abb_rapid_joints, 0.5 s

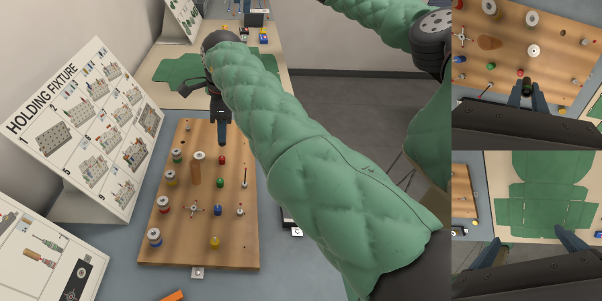R joints 52 90 -24 115 -78 115 -152, 528 -612 274, 0 0 -100, 0 -100 0, 110. L joints 95 12 -91 98 94 -89 71, 686 -188 86, 0 0 -100, -27 -96 0, 19. Torso joints 580. Base. Camera 798 336 516, -17 -72 -67, -98 22 1
T_ROB_R: MoveAbsJ [52.4,89.9,-24.5,115.0,-77.8,114.9,-152.2], vmax, fine, tool0;
T_ROB_R: g_MoveTo 110.0;
T_ROB_L: MoveAbsJ [94.9,11.5,-90.5,97.8,94.1,-89.3,70.8], vmax, fine, tool0;
T_ROB_L: g_MoveTo 19.3;
Set_torso [580.2];
Set_base [0.0,0.0,0.0];

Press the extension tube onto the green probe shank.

T_ROB_R: MoveAbsJ [52.3,89.9,-24.6,114.9,-77.9,114.8,-152.4], vmax, fine, tool0;
T_ROB_L: MoveAbsJ [95.5,21.0,-89.9,115.0,95.3,-89.6,78.3], vmax, fine, tool0;
T_ROB_L: g_MoveTo 0.0;
